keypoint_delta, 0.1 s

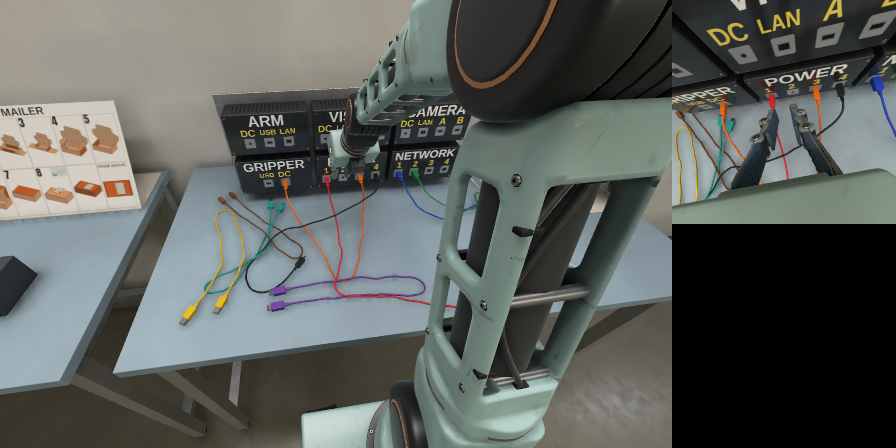R 14 418 614, -14 80 58, 97 0 24, 23. Base. Head -8 45. Camera 558, 0 71 71, 100 0 0

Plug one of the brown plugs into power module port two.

R443491484495502495494502499 B500500500 E500501
